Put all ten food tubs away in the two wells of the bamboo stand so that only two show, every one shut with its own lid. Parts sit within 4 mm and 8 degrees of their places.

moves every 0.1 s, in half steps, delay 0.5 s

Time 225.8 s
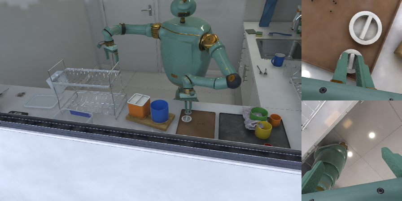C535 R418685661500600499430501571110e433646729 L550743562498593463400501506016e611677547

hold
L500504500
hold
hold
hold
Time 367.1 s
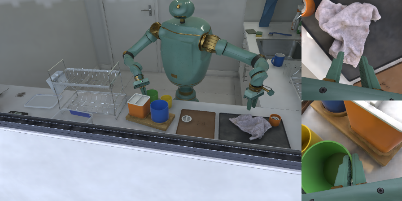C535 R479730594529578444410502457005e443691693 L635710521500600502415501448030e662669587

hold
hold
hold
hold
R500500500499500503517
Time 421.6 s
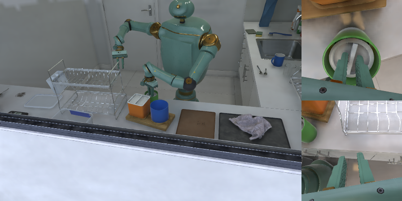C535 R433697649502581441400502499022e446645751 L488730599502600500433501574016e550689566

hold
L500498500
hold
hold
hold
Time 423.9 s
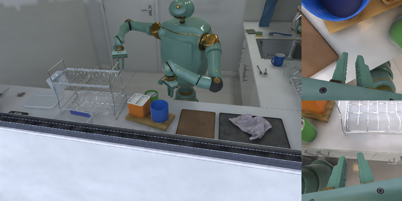C535 R433697649502581441400502499022e446645751 L522716570501600500455501589017e588681546

L499526404497526499500
L497526405498526501500
L497524405498526501500
L497524405498526501500
L497526405498526501500e462512505
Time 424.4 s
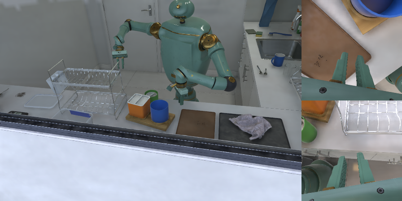C535 R433697649502581441400502499022e446645751 L536717549501600500475500597017e606682548

L498528407497524499500
L496534414496520499500
L492538426496516501500
L491536440498512501500
L489532453498508501500
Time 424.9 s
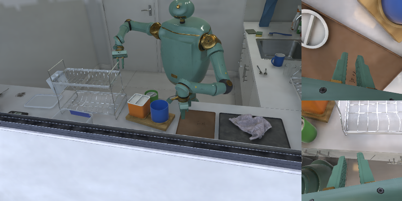C535 R433697649502581441400502499022e446645751 L536725520501600500502500600017e598689551

L491524469496504501500
L493516481496502499500
L495508491496502499500
hold
hold
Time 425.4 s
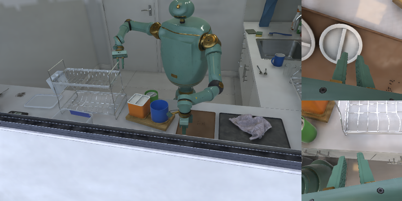C535 R433697649502581441400502499022e446645751 L535734501501600501518499598017e587688551

hold
hold
hold
hold
hold
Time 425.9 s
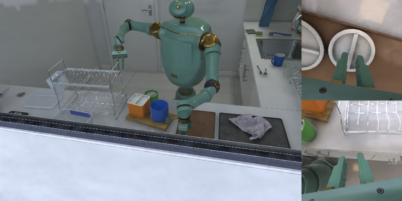C535 R433697649502581441400502499022e446645751 L533738496501600499521501598017e583687550

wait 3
L500506500
L500514500
L500520500
L500524500503500501500
L500522500
L500516500
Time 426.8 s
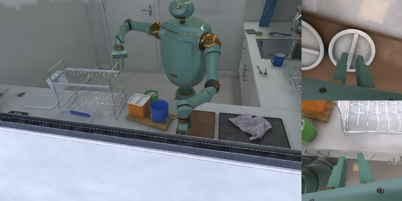C535 R433697649502581441400502499022e446645751 L533738496501600498520501598017e583687550

L500512500
L500508500
L500504500
hold
hold
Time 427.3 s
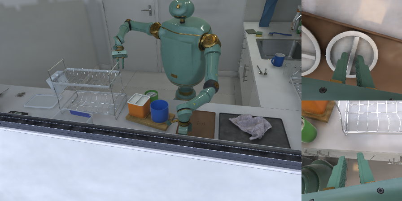C535 R433697649502581441400502499022e446645751 L533743496501600500520500598017e581688551

hold
hold
L500500500500498500483
hold
hold
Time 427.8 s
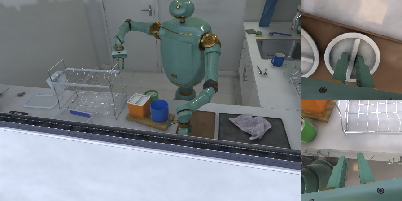C535 R433697649502581441400502499022e446645751 L533746496501600500520500598017e581688551

hold
hold
hold
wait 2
L501490502
L503478501
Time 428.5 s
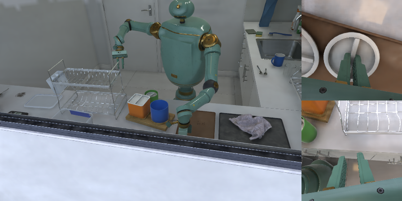C535 R433697649502581441400502499022e446645751 L533746496501600500519500598007e581688551

L502468499
L501460504
L510450528499494498500
L521442556499488498500
L524440572500486500500
L523440575502484499500
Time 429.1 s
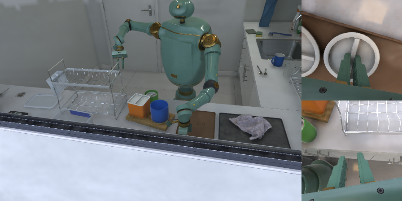C535 R433697649502581441400502499022e446645751 L533743496501600500520500598007e582688551

L516450579504480499500
L510464586504478499500
L506472593504476499500
L506476598504472499500
L505478600504472501500
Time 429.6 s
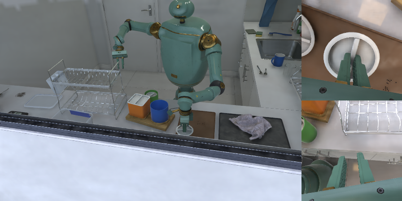C535 R433697649502581441400502499022e446645751 L536729506501600497512503599007e592690552

L503478603504472501500
L505478602504472499500e511476490
L503480597502472499500e498480490
L485484588502474499500e474486488
L464490581504478499500e444492486
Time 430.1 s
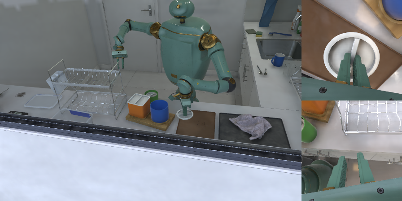C535 R433697649502581441400502499022e446645751 L539719530502600498490503599007e607684549

L443496576502480499500e422500490
L431500574503482501500e407504496
L429500573503484501500e403504501
L429500573501482502500e401502508
L428500571501482502500e404498516
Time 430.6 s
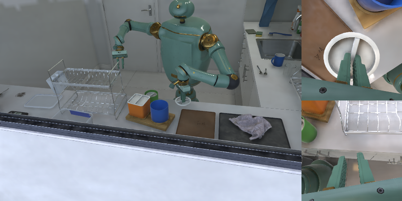C535 R433697649502581441400502499022e446645751 L538714556502600498465502594007e607677546

L428502571501484502500e404498524
L427504569501484502500e409502531
L427506567501484502500e412506538
L427516556501486502500e423514545
L429526545501490502500e437524550
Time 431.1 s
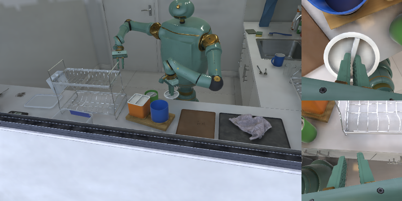C535 R433697649502581441400502499022e446646751 L520714575503600500449502586007e583677545

L438526535501494504500
L450522527501496504500
L468516518
L481510511499498503500
L491504503
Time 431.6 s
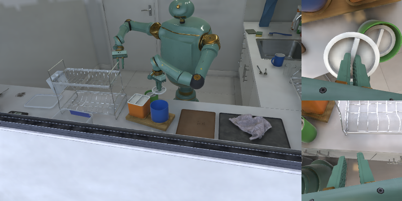C535 R433697649502581441400502499022e446645750 L500716593503600500437502578007e558678554

hold
L500500500
hold
hold
hold
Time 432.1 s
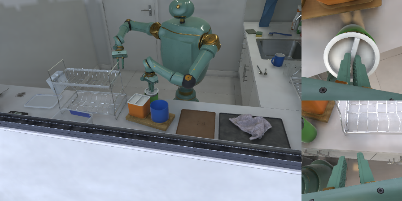C535 R433697649502581441400502499022e446645751 L488721599502600500434501575007e548682563

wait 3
L500502500
L499506498
L499510498503498501500
L500512500
L500510500
L500508500
L501508502
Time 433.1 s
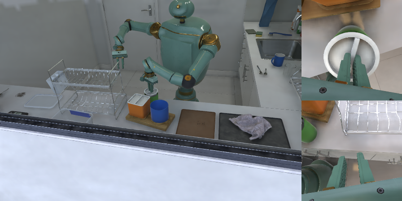C535 R433697649502581441400502499022e446645751 L488722599501600500434501575007e548682563

L501508502
L500506500e501510508
L500504500
L500502500
L500504500
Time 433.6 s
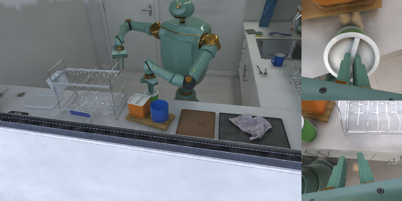C535 R433697649502581441400502499022e446645751 L488725599501600501433500574007e549685564

hold
hold
hold
hold
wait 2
L502506499
